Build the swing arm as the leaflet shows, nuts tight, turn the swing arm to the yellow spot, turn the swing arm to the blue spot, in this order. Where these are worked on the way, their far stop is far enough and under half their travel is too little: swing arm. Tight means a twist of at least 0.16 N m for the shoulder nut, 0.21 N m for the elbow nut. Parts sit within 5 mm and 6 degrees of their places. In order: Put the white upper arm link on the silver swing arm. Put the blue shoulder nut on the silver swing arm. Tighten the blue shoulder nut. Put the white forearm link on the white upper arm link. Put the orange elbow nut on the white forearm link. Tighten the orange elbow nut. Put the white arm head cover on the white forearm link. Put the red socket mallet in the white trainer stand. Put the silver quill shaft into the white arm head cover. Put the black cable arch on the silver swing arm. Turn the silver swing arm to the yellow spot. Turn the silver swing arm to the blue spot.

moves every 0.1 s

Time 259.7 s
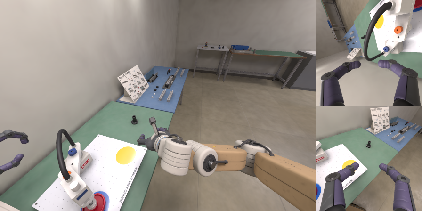C536 R491597336468554578590491543050t500466646i500533647e573588302 L393584308534559573461580454038t500527630i500473631e358539203

hold
hold
hold
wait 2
R503499500
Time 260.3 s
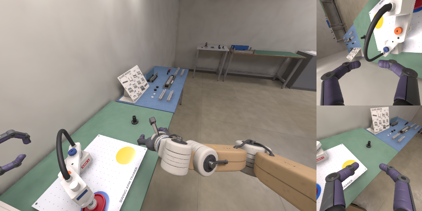C536 R491597336468554578590491543050t500466646i500533647e573588302 L395584308533560573460579453038t500527630i500473631e359540203

hold
hold
hold
B496499506
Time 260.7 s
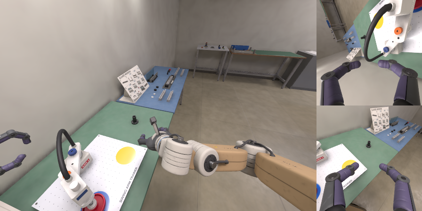C536 R492597336468554578590491543050t500466646i500533647e574588302 L395584308533560573460579453038t500527630i500473631e359540203

B486495521
L502497497 B475490538
B468487548
B466487550
